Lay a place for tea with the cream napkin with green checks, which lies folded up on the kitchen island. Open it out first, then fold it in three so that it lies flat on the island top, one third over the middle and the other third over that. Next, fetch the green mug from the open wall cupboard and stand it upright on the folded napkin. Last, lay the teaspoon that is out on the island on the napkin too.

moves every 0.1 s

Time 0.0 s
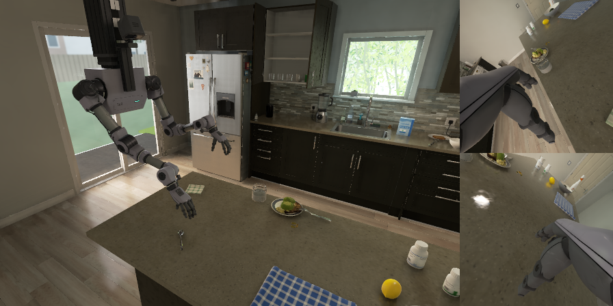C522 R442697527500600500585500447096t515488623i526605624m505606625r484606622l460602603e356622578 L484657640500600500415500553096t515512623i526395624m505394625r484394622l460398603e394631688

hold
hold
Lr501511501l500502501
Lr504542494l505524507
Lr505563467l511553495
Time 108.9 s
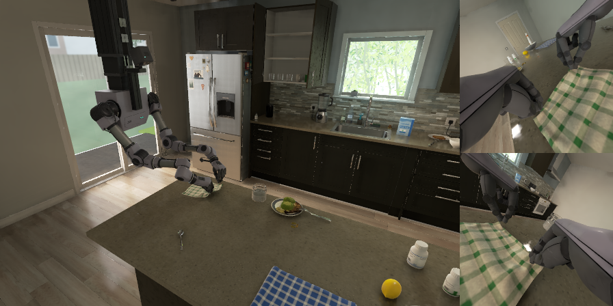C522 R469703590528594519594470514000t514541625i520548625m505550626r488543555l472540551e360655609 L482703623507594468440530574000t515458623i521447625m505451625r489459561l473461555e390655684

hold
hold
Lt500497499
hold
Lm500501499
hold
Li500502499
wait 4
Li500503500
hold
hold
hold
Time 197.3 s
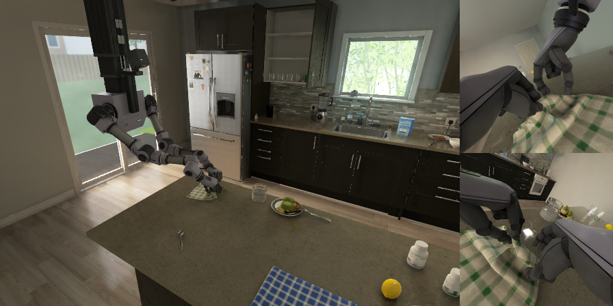C522 R475705589511598519599490497047t515516624i523578625m505578625r489540566l473538560e371646606 L478702604520580444443556560000t514461624i521450625m505455624r488457556l472460551e384659678

R499513502
R499514502
R499513502
R499508501
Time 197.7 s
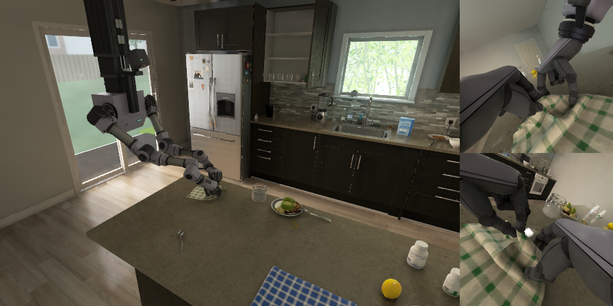C522 R474710590511598519599490498047t515516624i523578625m505578625r489540566l473538560e371646605 L478702604520580444443556560000t514461624i521450625m505455624r488457556l472460551e384659678

hold
hold
hold
R499499500500500499500t500504500i500497500m500497500
R498498500500500497500t500505500i500496500m500495500
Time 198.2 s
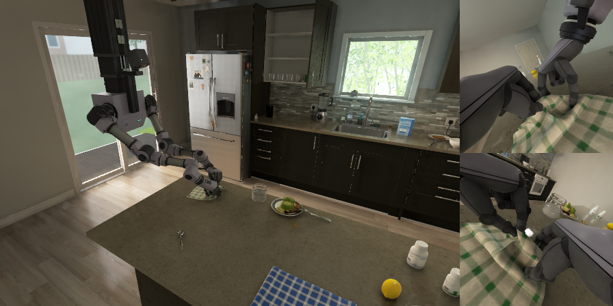C522 R474710590512597519599488497043t515518624i523576625m505576625r489540566l473538560e371647605 L478702604520580444443556560000t514461624i521450625m505455624r488457556l472460551e384659678

R497499500500500496500t500505500i500496500m500495500
R497500500500499495500t500504500i500496500m500495500
R497500500500499495500t500503500i500496500m500495500
R496500500500500495500t500503500i500496500m500495500
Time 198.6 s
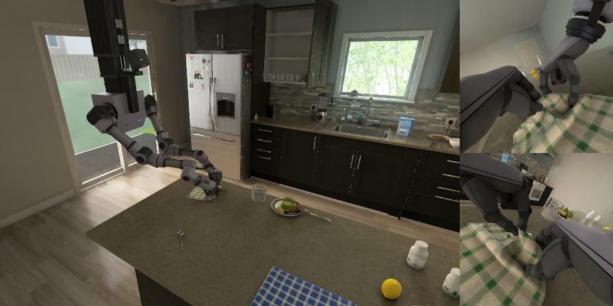C522 R473710590519596519598481498033t515522624i523571625m505569625r489540566l473538560e367650606 L478702604520580444443556560000t514461624i521450625m505455624r488457556l472460551e384659678

R496500500500500495500t500503500i500496500m500495500
R497500499500500496500t500503500i500496500m500495500
R497500499500499496500t500504500i500496500m500495500
R497500500501499495500t500504500i500496500m500495500
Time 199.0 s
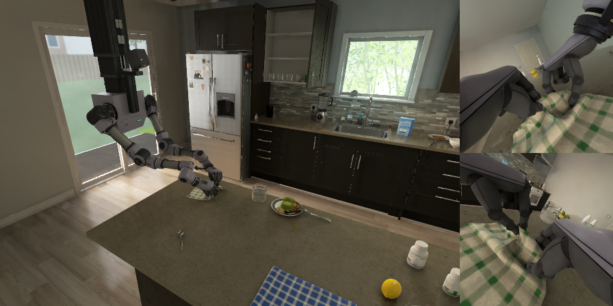C522 R472709590525595519597475499023t515526624i522566625m505563625r489540566l473538560e363654607 L478702604520580444443556560000t514461624i521450625m505455624r488457556l472460551e384659678

R497501500501500495500t500504500i500496500m500495500
R497501500500500495500t500504500i500496500m500495500
R497501500500500496500t500504500i500496500m500495500
R497501499500499496500t500504500i500496500m500495500
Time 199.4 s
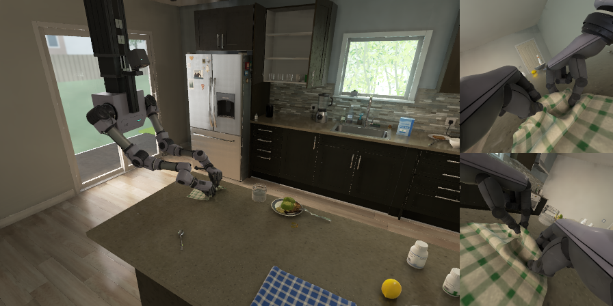C522 R471710590531593520595468499013t515531624i522561625m505557625r489540566l473538560e360656608 L478702604520580444443556560000t514461624i521450625m505455624r488457556l472460551e384659678

R497501499500499495500t500504500i500496500m500495500
R497501500500500495500t500504500i500496500m500495500
R497501500501500495500t500504500i500495500m500495500
R498501500501499496500t500504500i500495500m500495500
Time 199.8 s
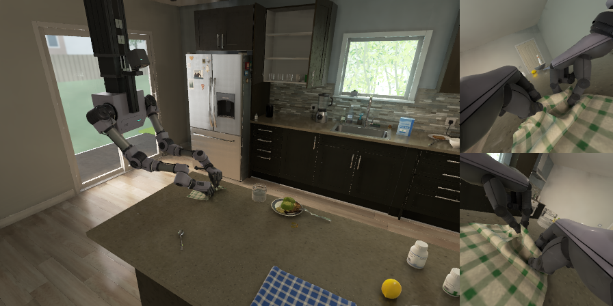C522 R470710590538590520592461500002t515536624i521556625m505550626r489540566l473538560e357659608 L478702604520580444443556560000t514461624i521450625m505455624r488457556l472460551e384659678

Rt500504500i500495500m500495500
R499500500500500499500t500504500i500495500
R500500500t500505500i500495499 L500500500
Rt500506500i499494499
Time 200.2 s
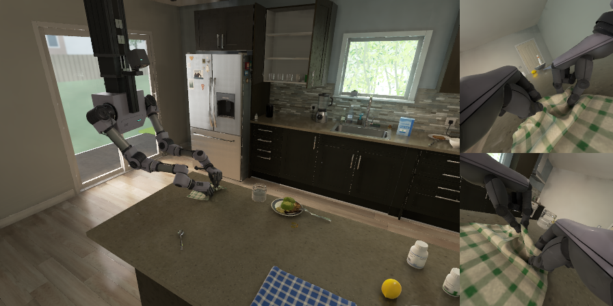C522 R470710590539590521592460500000t515537625i521551626m505549627r489540566l473538560e356659607 L478702604520580444443556560000t514461624i521450625m505455624r488457556l472460551e384659678

Rt500508500
Rt500510497m500495497
Rt502522491i499488495m500489493r500501498l500500498
Rt503533484i498482492m500484490r500500497
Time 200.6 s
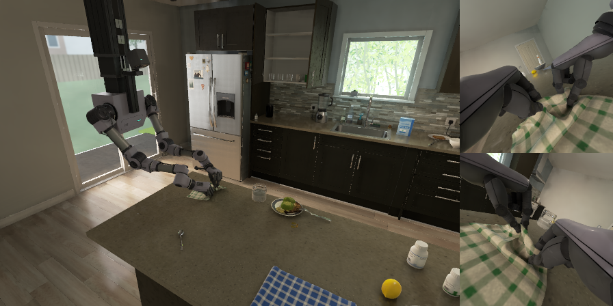C522 R470710590539590521592460500000t516539626i521551626m505547625r489540565l473538559e356659607 L478702604520580444443556560000t514461624i521450625m505455624r488457556l472460551e384659678

Rt504534483i498481491m500484490r500500497l500500497
Ri498481492m500486491r500500497
Rt504533484r500500497l500500498
Rr500500497l500500498
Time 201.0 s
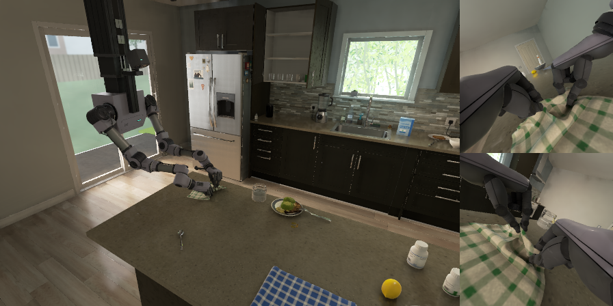C522 R470710590539590520592460500000t516540625i521551626m505546625r489540561l473538556e356659607 L478702604520580444443556560000t514461624i521450625m505455624r488457556l472460551e384659678

Rr500500497l500500498
Rr500501497l500500498
Rl500501498
Rr500501498l500501498
Rr500501499l500501498
Rr500501499
Rr500501499l500501499
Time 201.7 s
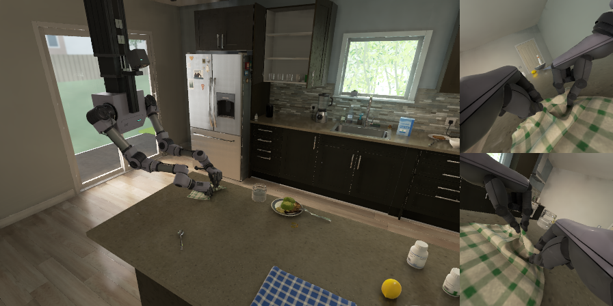C522 R470710590539590521592460500000t516541625i521551626m505546625r488542556l472539551e356659607 L478702604520580444443556560000t514461624i521450625m505455624r488457556l472460551e384659678

Rr500501499
Rl500501499
hold
L500500500502500501500
L500501500505501502500
L500501499508503504500
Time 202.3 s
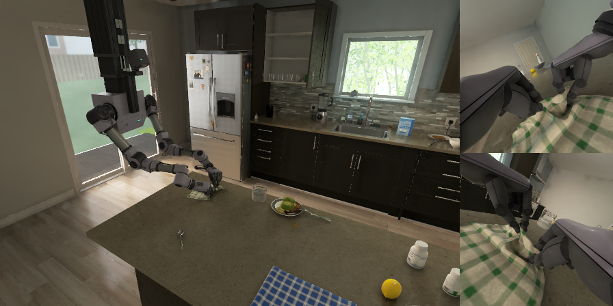C522 R470710590539590521592460500000t516541625i521551626m505546625r488543556l472540551e356659607 L478703604519582447443553562000t514461624i521450625m505455624r488457556l472460551e384658677

L500502500511504505500
L501502500513505506500
L501502501513505507500
L501501501513504506500
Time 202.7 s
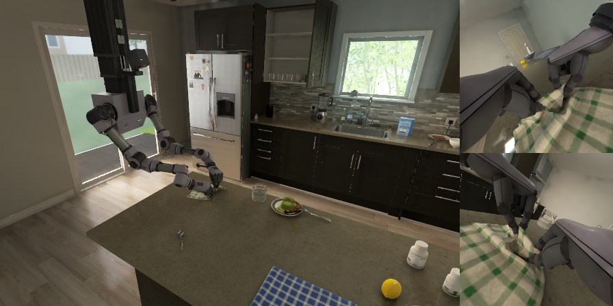C522 R470710590539590520592460500000t516541625i521551626m505546625r488543556l472540551e356659607 L478704605508592461444537574000t514461624i521450625m505455625r488457556l472460551e389654673

L500502500513504506500
L500503499511504506500
L500501500509503504500
L500500500506502502500
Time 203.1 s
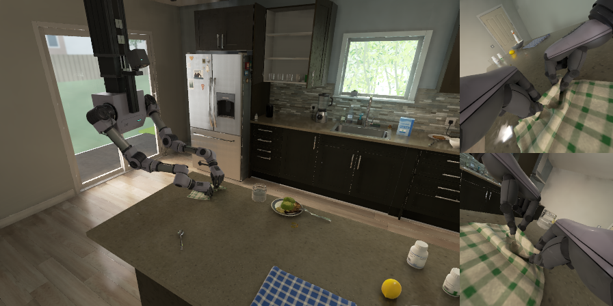C522 R470710590539590520592460500000t516541625i521551626m505546625r488543556l472540551e356659607 L478705605499597476446520582000t514461624i521450625m505455625r488457556l472460551e395648670

L499501500
hold
hold
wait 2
L500500501t505470486
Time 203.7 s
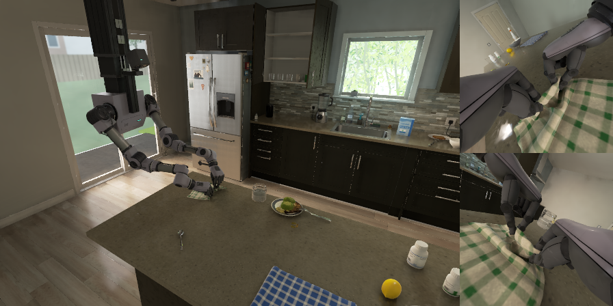C522 R470710590539590521592460500000t516541625i521551626m505546625r488543556l472540551e356659607 L477705605498598478446517583000t514461624i521450625m505455625r488457556l472460551e395647669

L499500502t504479491i499510496m500505496r500501502l500501502
L499500502t502496497i501494500m500492499r500501505l500501504
L499501502t501508500i501487500m500486501r500502509l501502508
L499501502t501511501i501486501m500484501r500502508
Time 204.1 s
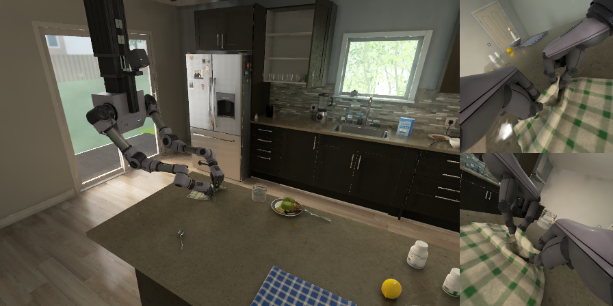C522 R470710590539590521592460500000t516541625i521551626m505546625r488543556l472540551e356659607 L477705606498598478446517583000t515460623i521447626m505450624r488458559l473461554e395648670

L499501502t500512501i501489499m500487501r500501505
L499500502t500505500i500496499m500494500
L499501502l500500501
L500504501501500501500
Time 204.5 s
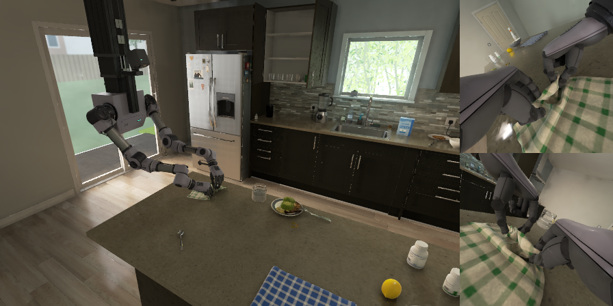C522 R470710590539590521592460500000t516541625i521551626m505546625r488543556l472540551e356659607 L477706607498598478446517583021t515471624i522435625m505435625r489460566l473462559e394648670

L500506500503501502500
L501507499
L500508499501500501500
L500508500
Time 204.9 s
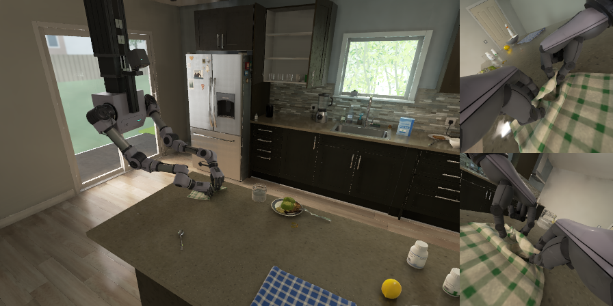C522 R470710590539590520592460500000t516541625i521551626m505546625r488543556l472540551e356659607 L477709607496598481447514583021t515471624i522435625m505435625r489460566l473462560e396646670

L500506500i500499500
Lt500495499i500501500m500502499r500500499l500500499
Lt500491498i500503500m500504499r500500497l500500497
Lt501489497i500505499m500505498
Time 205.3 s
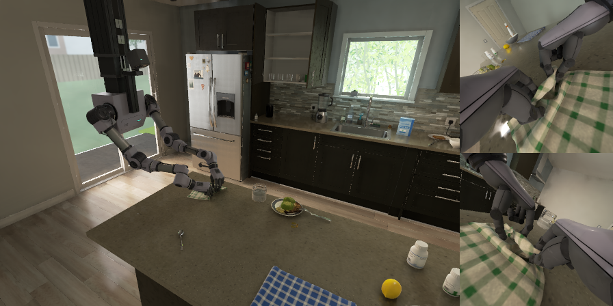C522 R470710590539590520592460500000t516541625i521551626m505546625r488543556l472540551e356659607 L477710607495598481446514583015t515467623i522436625m505437624r489460565l473462558e397646670

Lm500504499r500500497l500500497
Lt499508502i500498501m500497501r500500503l500500502
Lt499510503l500500503
Lt499506503i500499501m500500502
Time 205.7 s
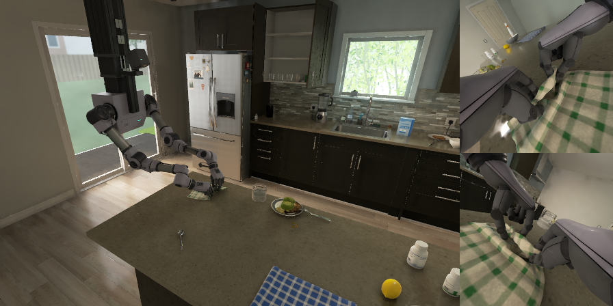C522 R470710590539590521592460500000t516541625i521551626m505546625r488543556l472540551e356659607 L477710607495598481446514583016t515468623i522437625m505437625r489460565l473462559e397646670

L501500499t500498501i500504500m500504501
L501500498499500500500t500495500i500505500
L501499498498500498500t500494500i500505500m500506500
L501499499497499498500t500495500i500505500m500506500
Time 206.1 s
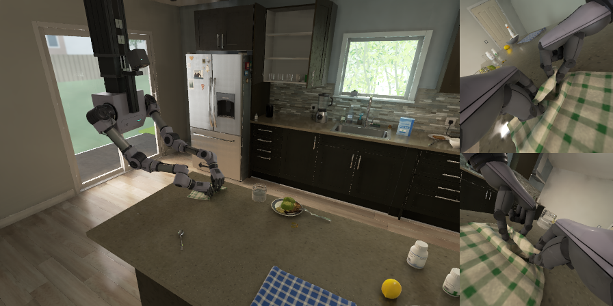C522 R470710590539590520592460500000t516541625i521551626m505546625r488543556l472540551e356659607 L477710606497598480447515583008t515465624i521441625m505442626r489460566l473462559e397646670

L500499500496499498500t500495500i499505500m500506500
L500499500496499497500t500495500i499505500m500506500
L500499500496499497500t500495500i499506500m500506500
L500499500496500498500t500494499i499506499m500506499
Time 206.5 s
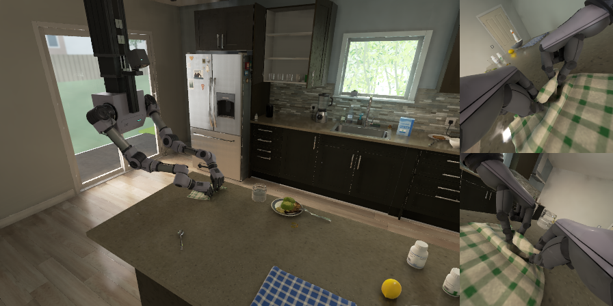C522 R470710590539590521592460500000t516541625i521551626m505546625r488543556l472540551e356659607 L477710606501597474446522581000t515461625i521446626m505448626r489460566l473462559e395648671

L500499502496500498500t500493499i499507498
L500499502496499498500t501492497
Lt502481493i499511496m500510495r500500498l500500498
Lt504470487i499517493m500516491r500500497
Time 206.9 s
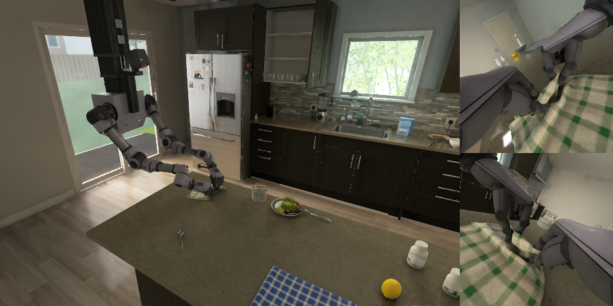C522 R470710590539590521592460500000t516541625i521551626m505546625r488543556l472540551e356659607 L477709606503595469446527580000t515461625i521448626m505450627r489460566l473462559e393651672

Lt504466484i498519492m500517490r500500497l500500497
Lr500500497
Lr500500497l500500498
Lr500500497l500500498
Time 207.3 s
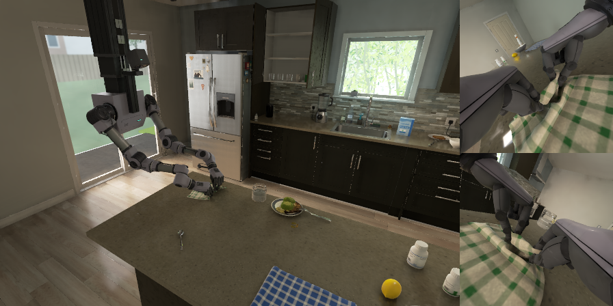C522 R470710590539590520592460500000t516541625i521551626m505546625r488543556l472540551e356659607 L477709606503595469446527580000t515461625i521448626m505451626r489460562l473462556e393651672

Lr500500497l500500498
Lr500499497l500499498
Lr500499497l500499498
Ll500499498
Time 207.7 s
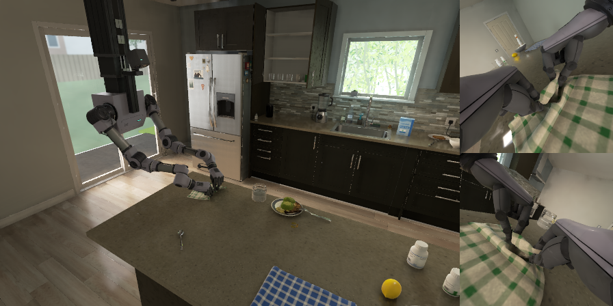C522 R470710590539590521592460500000t516541625i521551626m505546625r488543556l472540551e356659607 L477709606503595469446527580000t515461625i521448626m505452626r488459558l473461553e393651672

Lr500499498l500499498
L500495500498499498500
L499490501495498497500r500498499l500499499
L498489502494498496500
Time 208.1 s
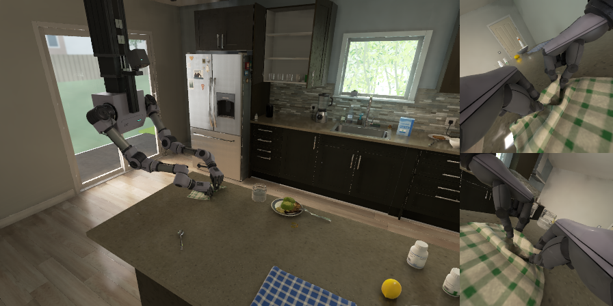C522 R470710590539590521592460500000t516541625i521551626m505546625r488543556l472540551e356659607 L477707606506594466445531578000t515461625i521448626m505452626r488458556l472460551e391653673

L499489503494498496500
L499489502494498497500
L499489502494498497500
L499493501496498498500
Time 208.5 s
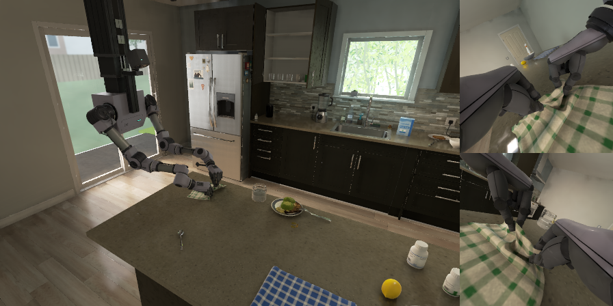C522 R470710590539590521592460500000t516541625i521551626m505546625r488543556l472540551e356659607 L477702607512590459445541573000t515461625i521448626m505454625r488457556l472460551e386657675

L500498501
hold
hold
hold
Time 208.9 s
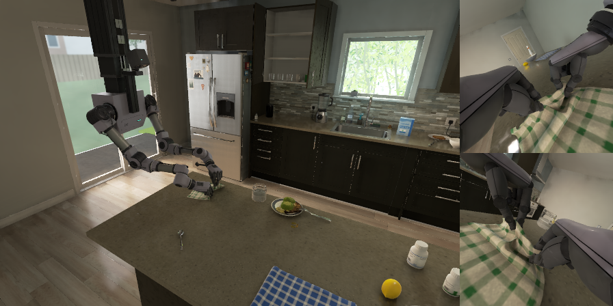C522 R470710590539590521592460500000t516541625i521551626m505546625r488543556l472540551e356659607 L477702607513590458445542572000t515460625i521448626m505456624r488457556l472460551e385657675

hold
hold
hold
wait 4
R501500500 L502499500 B499499500
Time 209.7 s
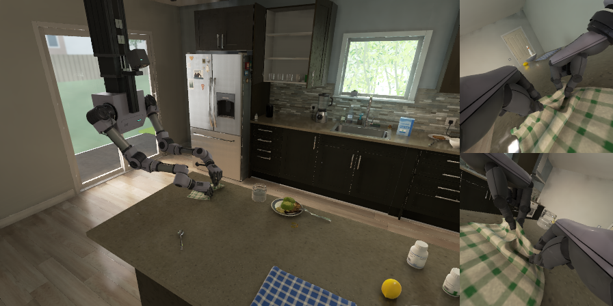C522 R470710590539590521592460500000t516541625i521551626m505546625r488543556l472540551e356659607 L477702607513590458445542572000t515460625i521448626m505456624r488457556l472460551e385657675

R504500501 L504499501 B497498500
R507500501 L507500501 B494497500
R509500502 L509501502 B492495500
R511500502 L511500503 B490494500
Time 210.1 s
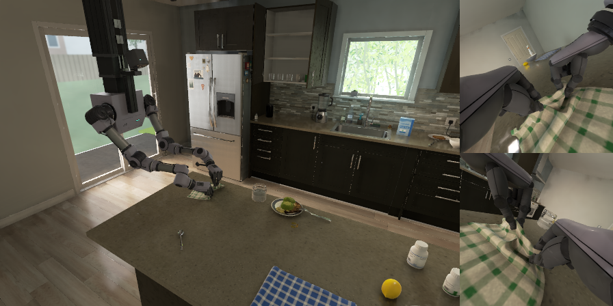C522 R470710590539590521592460500000t516541625i521551626m505546625r488543556l472540551e356657606 L477702607513590458445542572000t515460625i521448626m505456624r488457556l472460551e386656675

R513500501 L512499502 B489493500
R513500502 L513500503 B488493500
R513500503 L515499503 B487492500
R513500503 L514499503 B488492500
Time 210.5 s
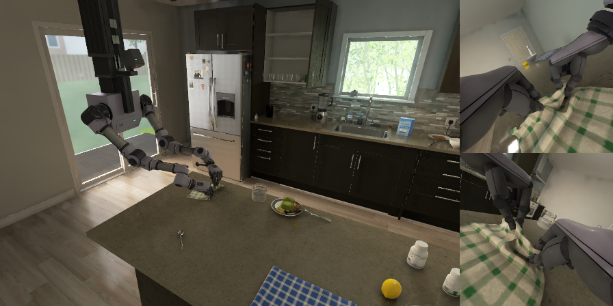C522 R470710590539590521592460500000t516541625i521551626m505546625r488543556l472540551e356652603 L477702607513590458445542572000t515460625i521448626m505456624r488457556l472460551e386652675

R512500502 L512500502 B489493500
R511499502 L511500502 B491495500
R509500502 L509499503 B492496500
R506500501 L506500502 B495497500
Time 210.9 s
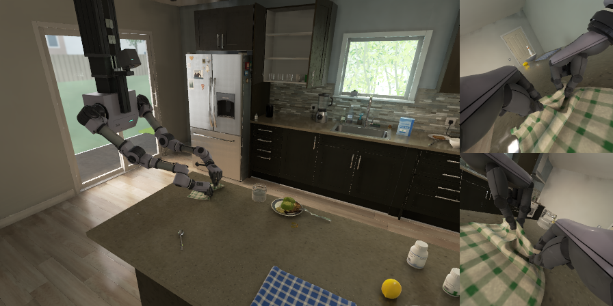C522 R470710590539590521592460500000t516541625i521551626m505546625r488543556l472540551e357647601 L477702607513590458445542572000t515460625i521448626m505456624r488457556l472460551e387648675

R503500500 B497498500
hold
hold
hold
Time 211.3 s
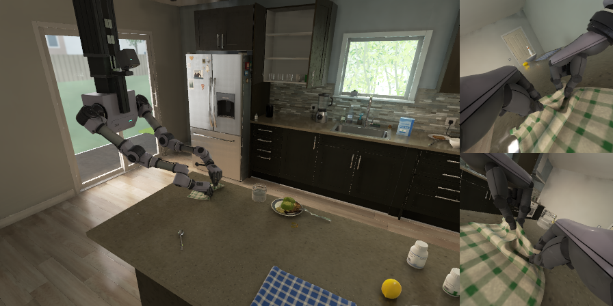C522 R470710590539590521592460500000t516541625i521551626m505546625r488543556l472540551e358645600 L477702607513590458445542572000t515460625i521448626m505456624r488457556l472460551e387647675

hold
hold
R500500500
R500500500500500499500t503529487i499483493m500489493r500500501l500500501 L499501501499499499500
R500500500500500497500t501515493i500495497m500500497r500498504l500499504 L496501502498498497500
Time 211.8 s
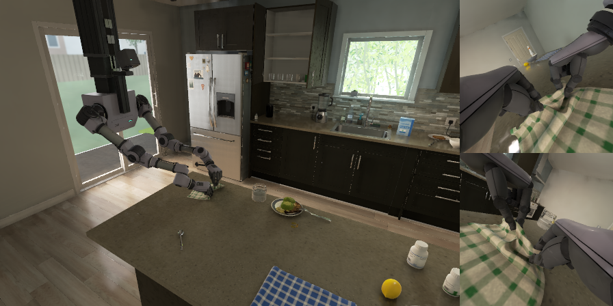C522 R470710590540589521591459500000t516541625i521551626m505546625r488543556l472540551e358645600 L477702607514589457444543571000t515460625i521448626m505456624r488457556l472460551e386648675

R500501500500500496500t500498498i500502498m500512500r500497507l501498507 L493502503497496495500
R501500500500500495500t499492499i501511500m500514500r500499506l500500506 L491503503496494494500
R502498500500500495500t499490500m500515501r500499506l500499505 L490504504495494493500
R502498500499500495500i501509500m500507501r500500504 L489504504495494493500
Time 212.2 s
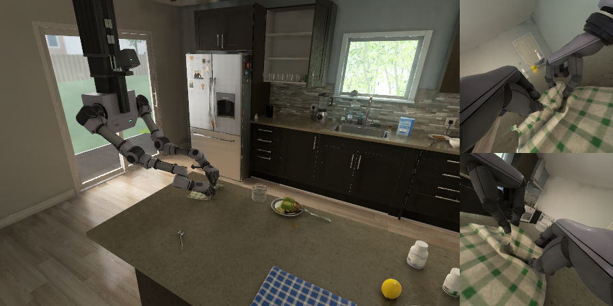C522 R471710590546586520588453500013t515533624i522561626m505562625r489540564l473538559e357647599 L473703609526585453443553564000t515460625i521448626m505456624r488457556l472460551e377656677

R501499500499500495500t500497501i500502500m500502501 L490505505495495494500
R500499500500500495500 L492505504496497495500
R499500500500500495500t500501500i500499500m500499500 L492506504496498496500
R499500500500500496500 L492506503496499497500
